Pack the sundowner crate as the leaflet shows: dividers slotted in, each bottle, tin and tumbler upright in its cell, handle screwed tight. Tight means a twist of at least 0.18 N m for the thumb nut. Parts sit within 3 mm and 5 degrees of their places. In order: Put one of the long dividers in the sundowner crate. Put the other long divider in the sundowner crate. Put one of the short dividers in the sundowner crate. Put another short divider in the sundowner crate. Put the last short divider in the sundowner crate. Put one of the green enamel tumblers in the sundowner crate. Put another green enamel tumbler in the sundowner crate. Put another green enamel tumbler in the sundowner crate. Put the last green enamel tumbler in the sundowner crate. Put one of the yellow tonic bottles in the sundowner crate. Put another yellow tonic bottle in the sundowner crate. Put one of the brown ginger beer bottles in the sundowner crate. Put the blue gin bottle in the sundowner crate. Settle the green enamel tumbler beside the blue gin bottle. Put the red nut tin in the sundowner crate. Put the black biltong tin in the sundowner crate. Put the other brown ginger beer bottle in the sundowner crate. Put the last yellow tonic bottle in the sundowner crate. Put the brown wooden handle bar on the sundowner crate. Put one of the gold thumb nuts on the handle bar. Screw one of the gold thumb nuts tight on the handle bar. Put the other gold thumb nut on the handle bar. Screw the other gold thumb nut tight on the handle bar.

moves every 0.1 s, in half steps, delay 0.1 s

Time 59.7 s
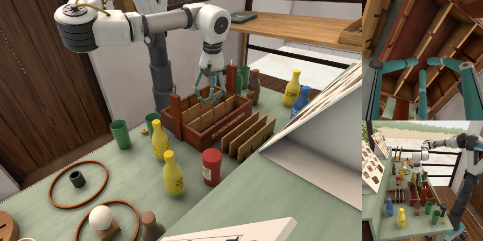C537 R520611425496599511432490573021t500483700i515509700m485508700e434529399

R588496425485502495500
R583502428485502495500
R566516439
R546532453493500497500
R528534469
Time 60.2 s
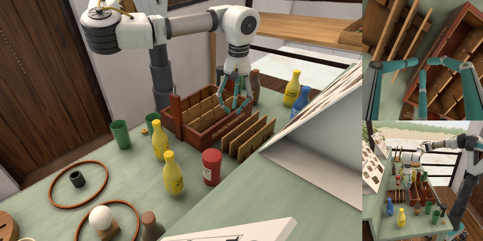C537 R539612408499600501433498574021t500483700i515509700m485508700e448533400

R516530483
R507516493
hold
hold
hold
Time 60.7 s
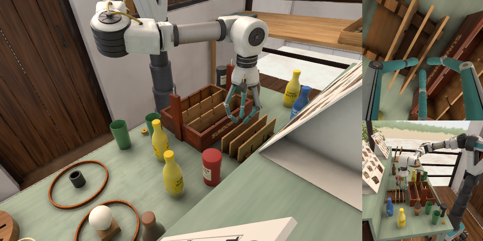C537 R543618403499600500433500574021t500483700i515509700m485508700e452535401

R499502503499500498500
R501508502
R501514502
R503518501499502498500
R501520502
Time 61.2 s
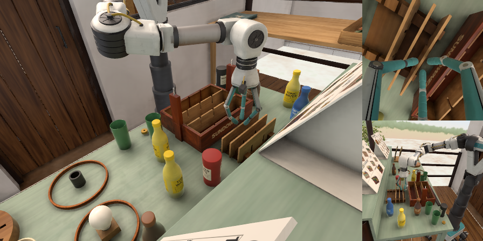C537 R544620403500600500433500574021t500483700i515509700m485508700e452536401

R501518502
R499512503
R499508503
hold
hold
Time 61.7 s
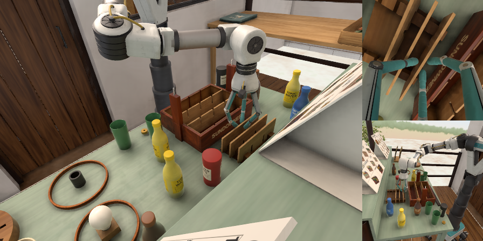C537 R544624403501600499434501575021t500483700i515509700m485508700e452538402

R499498503
Rt500505500i495497500m505497500
hold
Rt500505500i495497500
Rt500505500i495497500m505497500
Rt500505500i495497500
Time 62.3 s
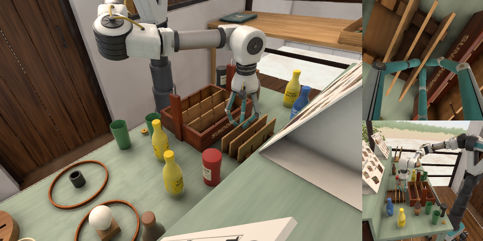C537 R544624403501600499434501575011t500488700i510506700m490506700e452538402

Rt500500499i499499500m505497500
Rt500500499m505496499
Rt500508498i492494497m507495497
Rt500521493i477486489m521487489
Rt500532486i464479479m533479479
